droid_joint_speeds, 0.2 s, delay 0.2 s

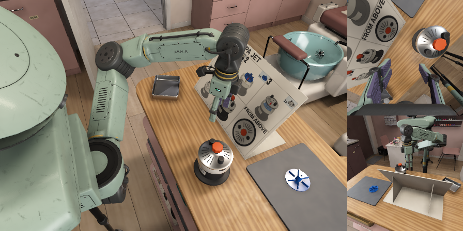R joints -72 110 62 107 -118 -109 9, 620 92 197, 0 0 -100, -81 -59 0, 68. Torso joints 617. Base. Camera 294 -310 752, 25 60 -76, 92 -39 0

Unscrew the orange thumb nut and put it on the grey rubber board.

[0.04, 0.01, -0.04, 0.13, -0.07, 0.03, 1.43, 0.53, 0.006, 0.000, 0.000, 0.00]
